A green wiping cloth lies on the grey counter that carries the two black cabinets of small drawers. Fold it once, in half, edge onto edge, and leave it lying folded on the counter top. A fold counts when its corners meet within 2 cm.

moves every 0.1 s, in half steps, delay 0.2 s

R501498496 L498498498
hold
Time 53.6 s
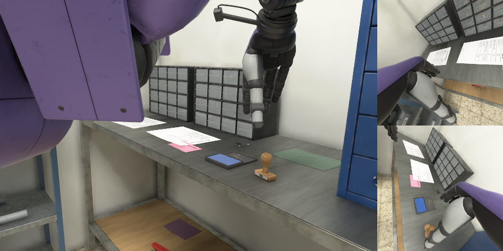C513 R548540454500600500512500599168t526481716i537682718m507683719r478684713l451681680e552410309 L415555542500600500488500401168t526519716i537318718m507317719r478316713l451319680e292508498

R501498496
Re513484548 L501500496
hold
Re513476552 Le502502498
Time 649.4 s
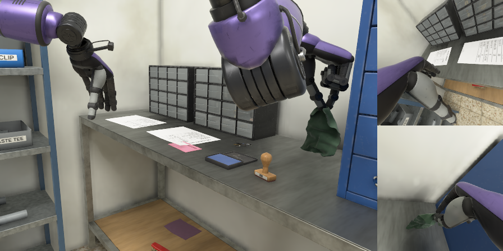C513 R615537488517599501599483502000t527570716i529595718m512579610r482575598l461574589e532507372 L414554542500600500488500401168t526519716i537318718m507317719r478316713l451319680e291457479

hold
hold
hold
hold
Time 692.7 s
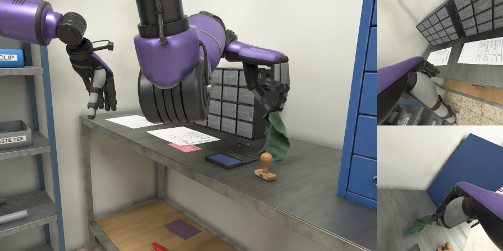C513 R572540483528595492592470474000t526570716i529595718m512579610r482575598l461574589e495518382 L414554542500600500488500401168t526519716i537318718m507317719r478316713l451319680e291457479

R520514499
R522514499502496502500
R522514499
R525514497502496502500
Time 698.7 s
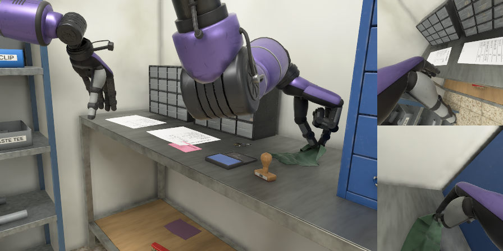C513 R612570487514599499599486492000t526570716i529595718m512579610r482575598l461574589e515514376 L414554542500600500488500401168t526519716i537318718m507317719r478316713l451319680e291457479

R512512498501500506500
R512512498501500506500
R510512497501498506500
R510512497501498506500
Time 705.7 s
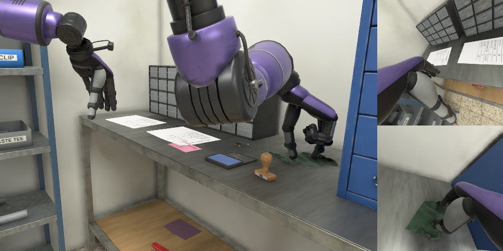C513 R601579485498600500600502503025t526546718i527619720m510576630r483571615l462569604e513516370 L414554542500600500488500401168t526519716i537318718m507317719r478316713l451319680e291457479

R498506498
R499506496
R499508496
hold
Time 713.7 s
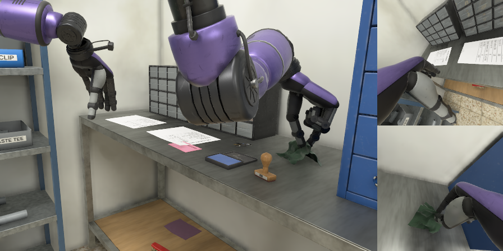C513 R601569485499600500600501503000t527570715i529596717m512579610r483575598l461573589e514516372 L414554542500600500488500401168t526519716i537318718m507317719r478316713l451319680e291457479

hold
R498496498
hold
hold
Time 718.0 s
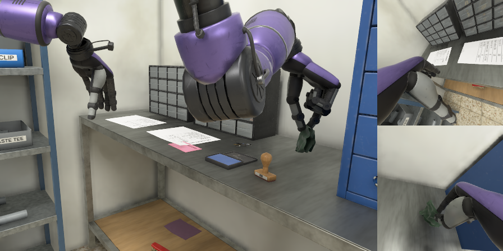C513 R599555485498600500600502506000t527570715i529596717m512579610r483575598l461573589e516514372 L414554542500600500488500401168t526519716i537318718m507317719r478316713l451319680e291457479

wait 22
R498496498502498498500
R499494496503498494500
R499490496505500493500
R499488496505500493500
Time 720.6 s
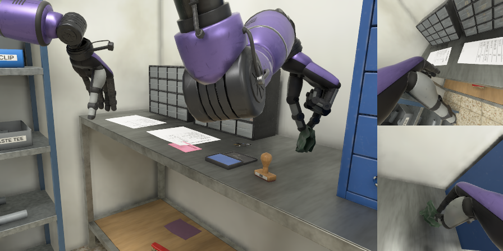C513 R599555485499600500600501507000t527570715i529596717m512579610r483575598l461573589e516515371 L414554542500600500488500401168t526519716i537318718m507317719r478316713l451319680e291457479

R499488496505500491500
R497490495503500490500
R497494495506502483500
R497498495507504477500
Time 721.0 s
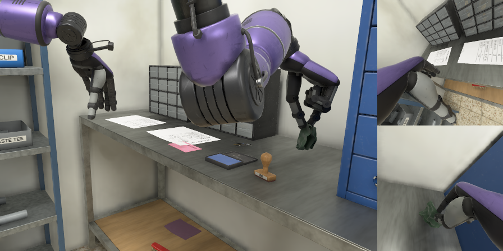C513 R599553485505600503600495507000t527570715i529596717m512579610r483575598l461573589e515516368 L414554542500600500488500401168t526519716i537318718m507317719r478316713l451319680e291457479

R493504495508506473500
R493502495508506471500
R492504497508504471500e483506492
R495506495508504473500e486504496
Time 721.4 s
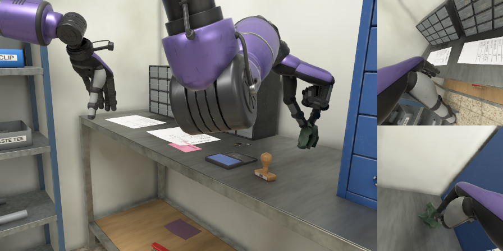C513 R600552485520598508598480504000t527570715i529596717m512579610r483575598l461573589e510518362 L414554542500600500488500401168t526519716i537318718m507317719r478316713l451319680e291457479

R497506495510506473500
R495506495510506473500
R494506497506506473500
R496506499504506474500
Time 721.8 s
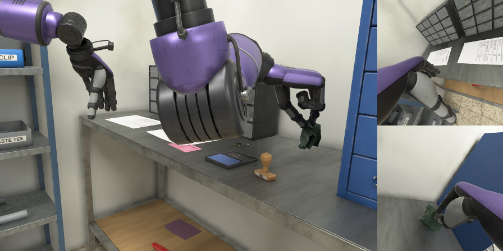C513 R600552485542590513590458497000t527570715i529596717m512579610r483575598l461573589e504520355 L414554542500600500488500401168t526519716i537318718m507317719r478316713l451319680e291457479

R496508499503506476500
R496508497505508477500
R496508497505508477500e501498538
R498508498503508476500
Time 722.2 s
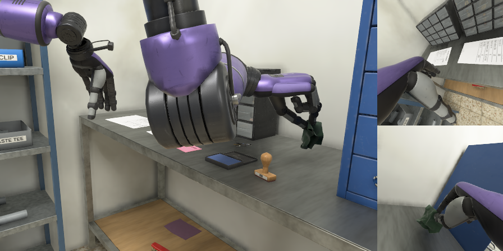C513 R600553485559579513580441491000t527570715i529596717m512579610r483575598l461573589e501521355 L414554542500600500488500401168t526519716i537318718m507317719r478316713l451319680e291457479

R500508498503508476500
R500508500503506478500
R498506500503504482500
R500504498502504488500
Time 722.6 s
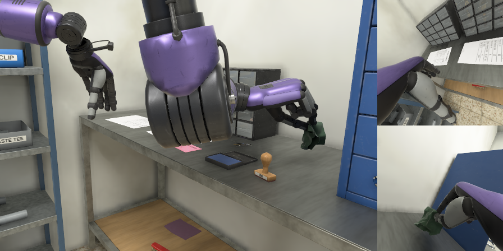C513 R601554485574566512567428484000t527570715i529596717m512579610r483575598l461573589e501521358 L414554542500600500488500401168t526519716i537318718m507317719r478316713l451319680e291457479

hold
R500498498
hold
hold
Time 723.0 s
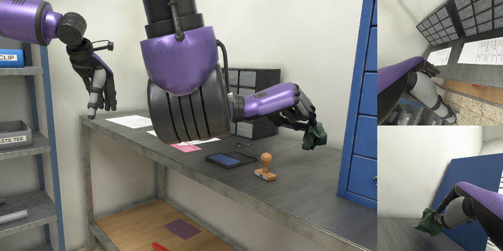C513 R601554485580559511560422482000t527570715i529596717m512579610r483575598l461573589e502521360 L414554542500600500488500401168t526519716i537318718m507317719r478316713l451319680e291457479

hold
hold
hold
hold
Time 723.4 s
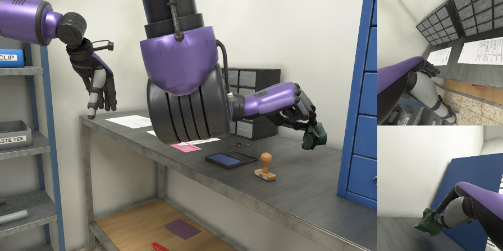C513 R601554485579560511561423482000t527570715i529596717m512579610r483575598l461573589e501521360 L414554542500600500488500401168t526519716i537318718m507317719r478316713l451319680e291457479

hold
hold
hold
hold
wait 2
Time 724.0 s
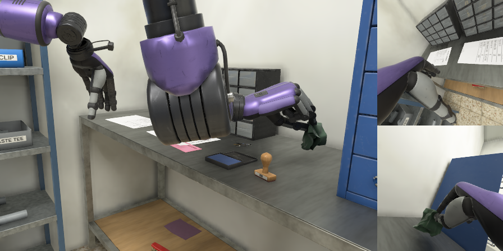C513 R601554485579560511561423482000t527570715i529596717m512579610r483575598l461573589e501521360 L414554542500600500488500401168t526519716i537318718m507317719r478316713l451319680e291457479

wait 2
R494492499500498502500e511494526
R486484502497496504500e516494518
R477476503495494507500e512496512
R467476505494492511500e515496508
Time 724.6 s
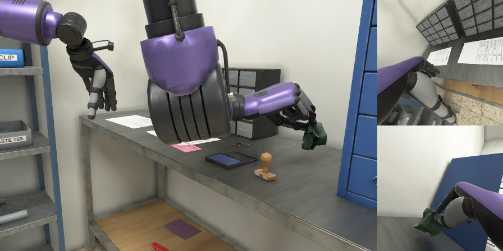C513 R600553485578561512562423483000t527570715i529596717m512579610r483575598l461573589e503520359 L414554542500600500488500401168t526519716i537318718m507317719r478316713l451319680e291457479

R454474510494488513500e509496505
R448472513494486515500e497500508
R443474514494486517500e486502512
R442478512494486517500e486504516
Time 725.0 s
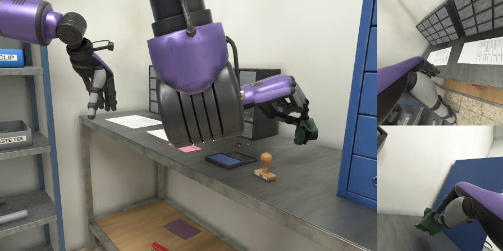C513 R593549487573567514568428490000t527570715i529596717m512579610r483575598l461573589e505520355 L414554542500600500488500401168t526519716i537318718m507317719r478316713l451319680e291457479

R442482512494486515500e486502516
R442484512494486515500e487502520
R440486512494486517500
R440488512494486517500e493502523
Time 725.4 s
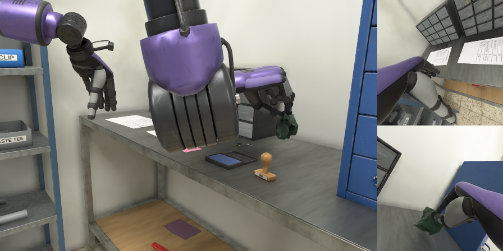C513 R580545491562577517578437502000t527570715i529596717m512579610r483575598l461573589e502521352 L414554542500600500488500401168t526519716i537318718m507317719r478316713l451319680e291457479

R440488512494484517500e511496526
R440490510494486517500e516494527
R442492508494486517500e520494529
R440494508492486517500e512498532
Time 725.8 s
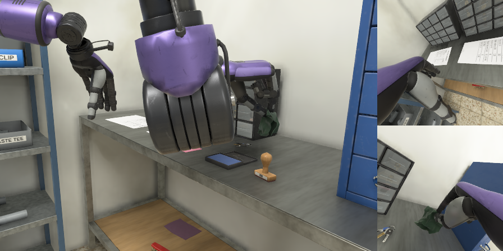C513 R565543494548586519585449515000t527570715i529596717m512579610r483575598l461573589e502521351 L414554542500600500488500401168t526519716i537318718m507317719r478316713l451319680e291457479

R441494506492484517500e499500534
R439496505491484519500e489500535
R441498506493486519500e489500537
R441498506493486519500
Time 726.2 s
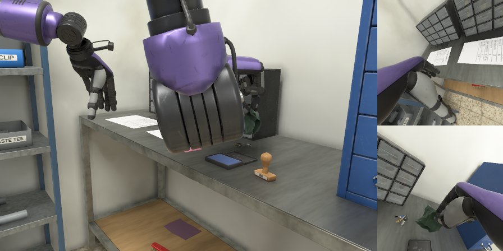C513 R551543496536592518588461527000t527570715i529596717m512579610r483575598l461573589e503521352 L414554542500600500488500401168t526519716i537318718m507317719r478316713l451319680e291457479

R439498504491486519500
R439500502491486519500
R439500502493486519500e505496537
R440504498493486519500e517494535
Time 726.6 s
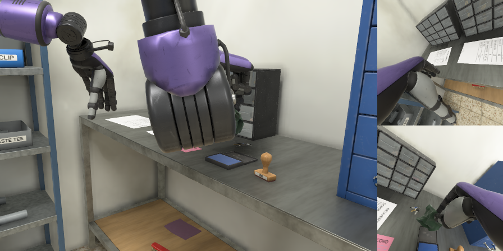C513 R539543497523596516589472537000t527570715i529596717m512579610r483575598l461573589e501521353 L414554542500600500488500401168t526519716i537318718m507317719r478316713l451319680e291457479

R442506496493484519500e521492535
R442508496491484519500e517494537
R442508494491486519500e505496535
R443508490491486519500e493498533
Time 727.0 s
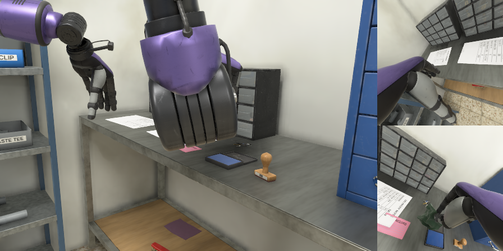C513 R523544497508599512586487549000t527570715i529596717m512579610r483575598l461573589e504521355 L414554542500600500488500401168t526519716i537318718m507317719r478316713l451319680e291457479

R449510489493486519500e490500529
R457510488494488515500e490500527
R465510487494492513500e490500525
R471508488496494512500
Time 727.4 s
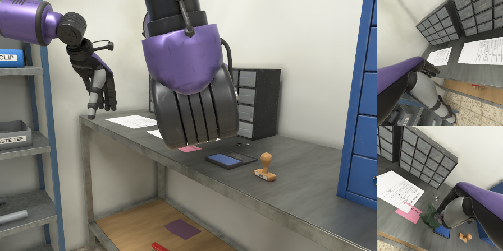C513 R511546496496600507582499557000t527570715i529596717m512579610r483575598l461573589e503521356 L414554542500600500488500401168t526519716i537318718m507317719r478316713l451319680e291457479

R477508489497494510500
R485506490497496506500
hold
hold
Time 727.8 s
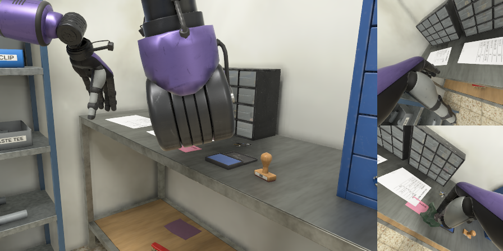C513 R504549493488599503578508562000t527570715i529596717m512579610r483575598l461573589e501521355 L414554542500600500488500401168t526519716i537318718m507317719r478316713l451319680e291457479

hold
hold
hold
hold
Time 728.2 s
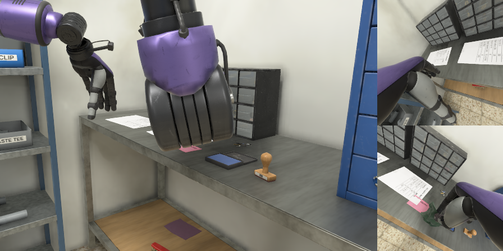C513 R503549493487599502578509562000t527570715i529596717m512579610r483575598l461573589e501521355 L414554542500600500488500401168t526519716i537318718m507317719r478316713l451319680e291457479

hold
hold
hold
R499498496
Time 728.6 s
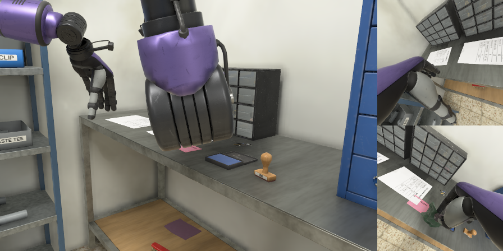C513 R503549493487599502578509562000t527570715i529596717m512579610r483575598l461573589e501521355 L414554542500600500488500401168t526519716i537318718m507317719r478316713l451319680e291457479

hold
hold
hold
R500500498500498500500
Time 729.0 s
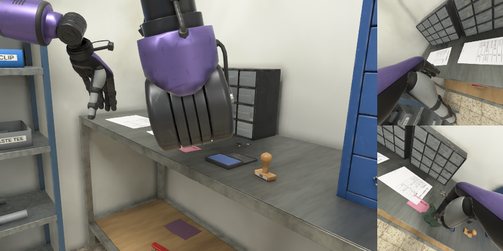C513 R503549493487599502578509562000t527570715i529596717m512579610r483575598l461573589e501521354 L414554542500600500488500401168t526519716i537318718m507317719r478316713l451319680e291457479

R502500500500494500500
R505498505500490500500
R509498509500482500500
R510500512500476502500
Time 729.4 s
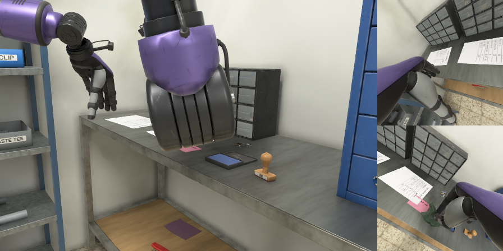C513 R503549493487599502576509565000t527570715i529596717m512579610r483575598l461573589e503521355 L414554542500600500488500401168t526519716i537318718m507317719r478316713l451319680e291457479

R514500514502470502500
R518500517502466502500
R520498519504464501500
R519498521504464503500
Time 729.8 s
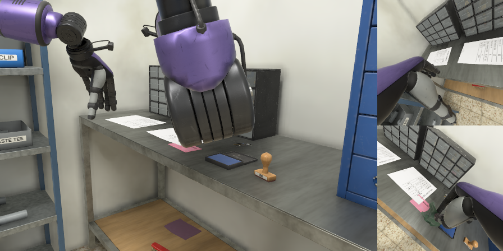C513 R506550496487599498562510578000t527570715i529596717m512579610r483575598l461573589e513518355 L414554542500600500488500401168t526519716i537318718m507317719r478316713l451319680e291457479

R517500521504464503500
R517500521504462503500
R518502519506464503500
R518500519506466503500
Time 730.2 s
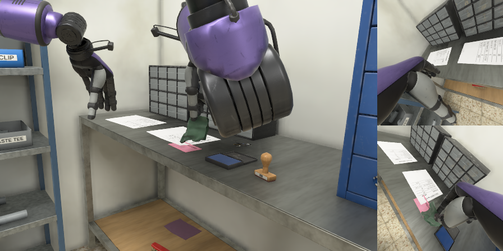C513 R509550500487599494540511591000t527570715i529596717m512579610r483575598l461573589e523514357 L414554542500600500488500401168t526519716i537318718m507317719r478316713l451319680e291457479

R516500516506468503500
R514498514504472503500
R510500512504478503500
R507500507504482503500
